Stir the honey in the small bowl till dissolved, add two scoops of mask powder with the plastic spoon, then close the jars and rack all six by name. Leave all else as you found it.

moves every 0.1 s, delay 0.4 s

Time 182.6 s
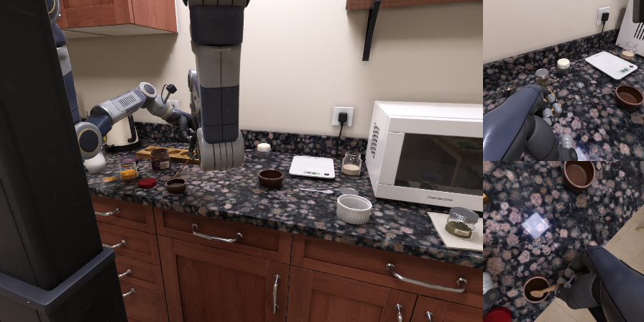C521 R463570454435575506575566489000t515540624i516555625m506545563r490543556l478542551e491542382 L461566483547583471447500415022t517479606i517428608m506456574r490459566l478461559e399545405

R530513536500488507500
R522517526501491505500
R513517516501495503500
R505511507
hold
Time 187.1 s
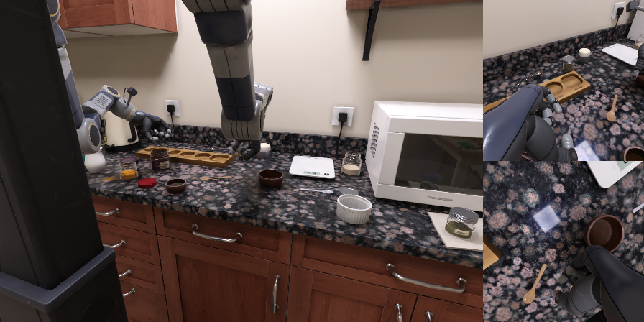C521 R496578473421561506561579490004t515533624i515561626m506543574r490540564l478540559e502536396 L426569490547583471447500415022t517479606i517428608m506456574r490459566l478461559e397544410

R496482467504521505500
R497487474503516504500
R498492485501510502500
R499497494500504501500
L500500500
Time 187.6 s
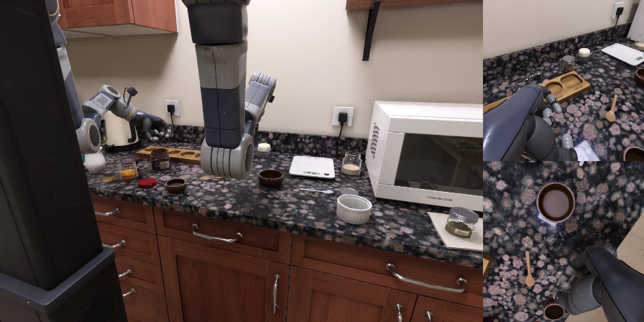C521 R493566454428552546544585472004t515533624i515561626m506543574r490540566l478540559e495545369 L426569490547583471447500415022t517479606i517428608m506456574r490459566l478461559e397544410

hold
hold
B501497497
B503489489
B506478478
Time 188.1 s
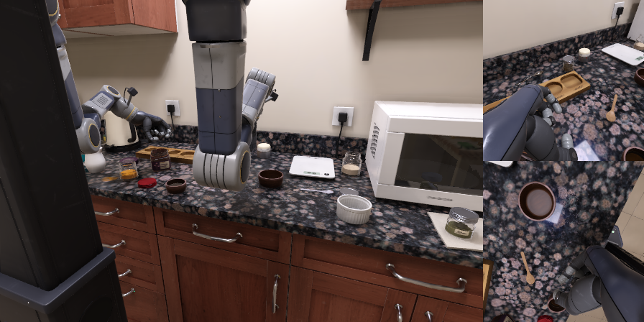C521 R493564451432550553540586469004t515533624i515561626m506543574r490540566l478540559e494546364 L427569490547583471447500415022t517479606i517428608m506456574r490459566l478461559e397544410

B509468468
B511459459
B513451451
B514444445
B514440440
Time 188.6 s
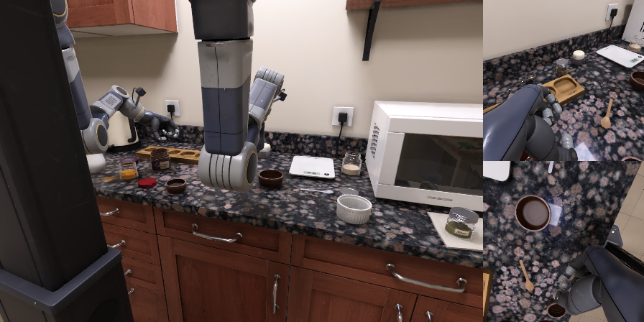C521 R506564447435551557538586467004t515533624i515561626m506543574r490540566l478540559e503546360 L442569490546583468442500418022t517479606i517428608m506456574r490459566l478461559e409544411

B514437437
B515435435
B516435435
B515437437
B514441441
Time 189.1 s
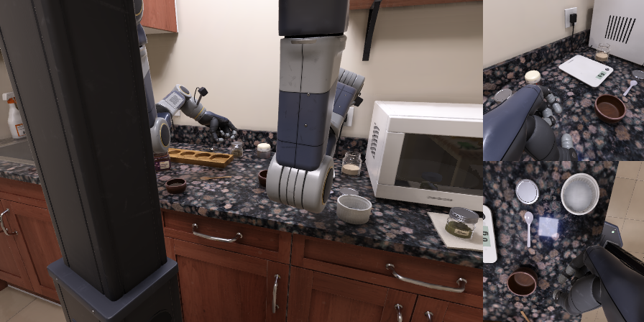C521 R555564425449550569530586459004t515533624i515561626m506543574r490540566l478540559e532546341 L502569481537583459426500432022t517479606i517428608m506456574r490459566l478461559e452544411

B513447446
B512453453
B510461461
B508470470
B505481480
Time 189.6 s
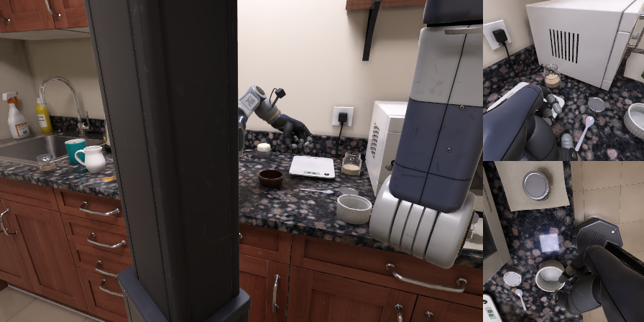C521 R602564390466550580519587454004t515533624i515561626m506543574r490540566l478540559e559546314 L563569456527584452413500451022t517479606i517428608m506456574r490459566l478461559e497544401

B503491490
hold
hold
hold
hold
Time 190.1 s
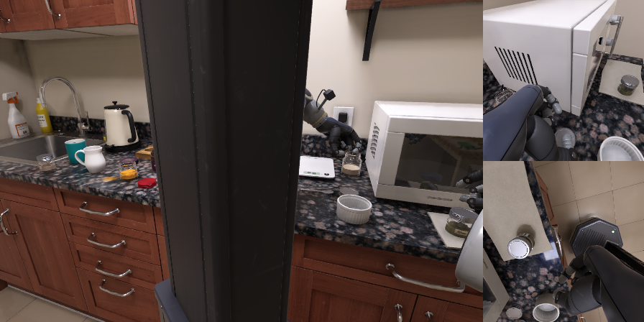C521 R619564371474550583515587452004t515533624i515561626m506543574r490540566l478540559e569546300 L586569441522584450408500460022t517479606i517428608m506456574r490459566l478461559e516544393

hold
hold
hold
hold
hold
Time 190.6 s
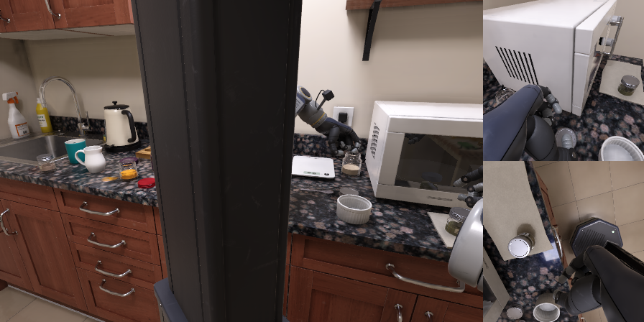C521 R618564373474550582515586452004t515533624i515561626m506543574r490540566l478540559e569546301 L585569443522583449408500460022t517479606i517428608m506456574r490459566l478461559e516544393

L496503501502509498500t501495500i501505500
L495506501504518496500
L494508502506523495500i500505500
L493510502507526494500t500498500i500505500
L492511502507528493500i500505500
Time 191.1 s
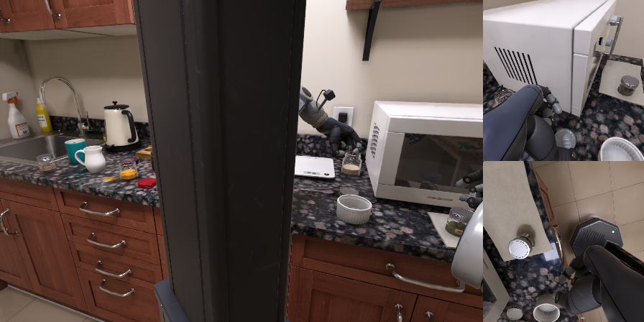C521 R618564372474550582515586452004t515533624i515561626m506543574r490540566l478540559e569546300 L585570443520584449406501465020t517478606i517429608m506456574r490459566l478461559e516544394

L492511502507529494500t500498500
L492511502507528494500t500497500m500500501
L492510502507528494500
L492510501507528494500t500498499i500503498m500501500
L492510501508528493500t500498500i500500499
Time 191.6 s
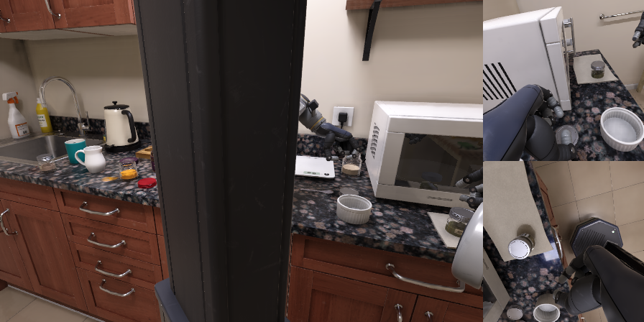C521 R618564372474550582515586452004t515533624i515561626m506543574r490540566l478540559e569546300 L581576444505588453402513514011t517473606i518437608m506456574r490459566l478461559e522540406

L491510501508528493500t500499499i500502499m500500499
L490510501507528494500t500499501i500499501m500499500
L491511501507528494500
L492511502507528494500m500500501
L492510502507528494500
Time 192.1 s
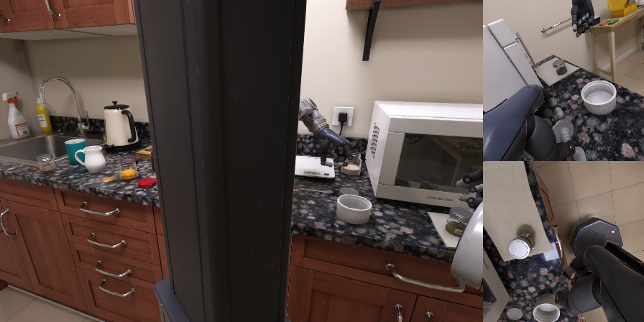C521 R618564372474550582515586452004t515533624i515561626m506543574r490540566l478540559e569546300 L576582446495594466425519564007t517469606i518438607m506457574r490459566l478461559e525534417

L492510501507528493500
L491511500507528493500
L491511499507528494500
L490511500507528494500
L491510501507527494500
